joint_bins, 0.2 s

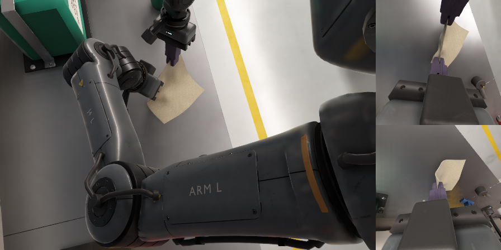R joints -25 -9 3 105 -42 -74 153, 273 -108 95, 6 29 -95, -88 46 9, 2. L joints 47 12 -91 75 -64 -20 26, 321 -18 94, -21 -19 -96, -88 47 10, 2. Torso joints 735. Base. Camera 228 302 875, -1 -28 -96, -100 -4 2

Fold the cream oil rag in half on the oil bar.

121 129 133 134 130 133 129 12 128 121 126 125 130 126 124 14 128 128 128 128
